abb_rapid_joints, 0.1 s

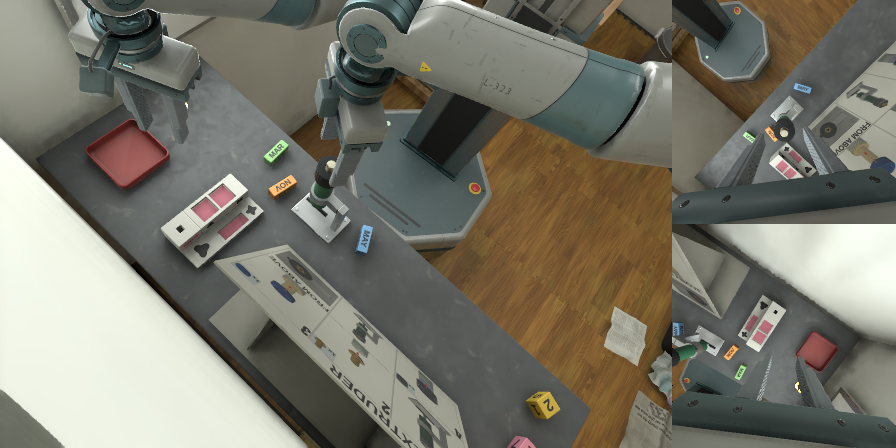R joints 51 -4 22 68 -21 -114 -41, 729 -327 985, 0 0 -100, 34 -94 0, 44. L joints 79 1 -94 77 80 -84 -145, 599 -109 995, 0 0 -100, 68 73 0, 70. Torso joints 870. Camera 919 11 1543, -39 -8 -92, -59 78 18
T_ROB_R: MoveAbsJ [50.6,-3.6,22.0,68.0,-20.7,-114.1,-40.6], vmax, fine, tool0;
T_ROB_R: g_MoveTo 44.0;
T_ROB_L: MoveAbsJ [78.8,0.6,-93.9,77.3,79.6,-83.6,-145.0], vmax, fine, tool0;
T_ROB_L: g_MoveTo 70.0;
Set_torso [869.9];

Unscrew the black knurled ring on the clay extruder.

T_ROB_L: MoveAbsJ [78.7,0.6,-94.3,77.0,79.7,-83.3,-151.1], vmax, fine, tool0;
T_ROB_L: g_MoveTo 66.0;
